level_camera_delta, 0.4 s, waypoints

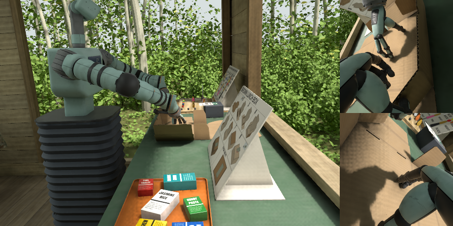R 21 422 1342, 2 100 2, 49 -3 87, 81, tips 12 -12 103, 18 89 104, 3 88 104. L -35 374 1505, 0 100 1, -52 -1 86, 27, tips 13 -12 91, 13 -67 91, 5 -36 62. Base. Camera 434, -1 24 97, 100 6 0

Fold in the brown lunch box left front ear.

R498512499497499503500t501503501i500500500m502505502 L499494447500532500499t501500500i500500500m500500499 B500500500
